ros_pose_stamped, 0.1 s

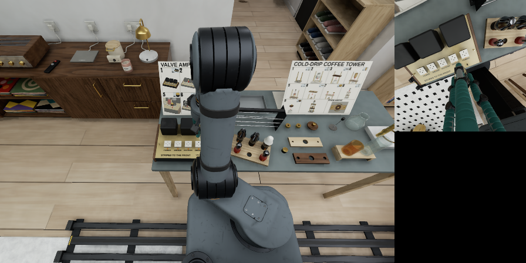R 402 147 195, 0 0 -100, 36 -93 0, 34. Base. Camera 9 169 832, 53 1 -85, 1 -100 0
pose: {position: {x: 0.4020, y: 0.1467, z: 0.1951}, orientation: {x: -0.983, y: -0.181, z: 0.000, w: 0.002}}
gripper: {position: 0.0339}
base: {forward: 0.0000, left: 0.0000, turn_left: 0.000}

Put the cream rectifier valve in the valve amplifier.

pose: {position: {x: 0.4060, y: 0.1647, z: 0.1875}, orientation: {x: -0.980, y: -0.200, z: 0.000, w: 0.002}}
gripper: {position: 0.0285}
base: {forward: 0.0000, left: -0.0002, turn_left: 0.000}
